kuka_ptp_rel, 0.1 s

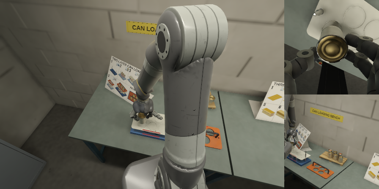R joints 6 18 7 135 -12 31 89, 431 7 193, 0 1 -100, -5 -100 -1, 41, tips 0 -33 176, 30 31 178, 0 32 178, -30 108 170. Torso joints 912. Base. Camera 14 134 927, 62 -18 -76, -28 -96 0

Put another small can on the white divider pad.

PTP_REL {A1 -0.45, A2 0.99, A3 -0.44, A4 0.28, A5 -0.01, A6 -1.73, A7 1.11}
GRIP(26.0)
